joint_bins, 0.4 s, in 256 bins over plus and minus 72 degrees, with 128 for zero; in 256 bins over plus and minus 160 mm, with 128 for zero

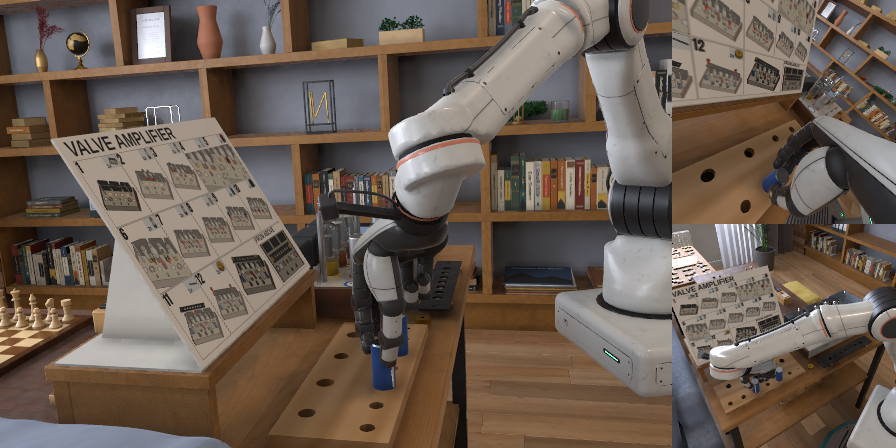R joints -38 28 89 -64 102 100, 567 230 855, 4 0 -100, 10 -99 0, 25, tips 21 42 177, 34 87 179, 9 88 178, -14 57 94, -30 55 85. Torso joints 377. Base. Camera 700 1028 1178, -10 -98 -20, -99 12 -6

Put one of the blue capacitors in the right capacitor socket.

128 128 128 128 128 128 15 128 136 126 127 124 127 127 124 127 128 128 127 128 128 127 128 128 128 128
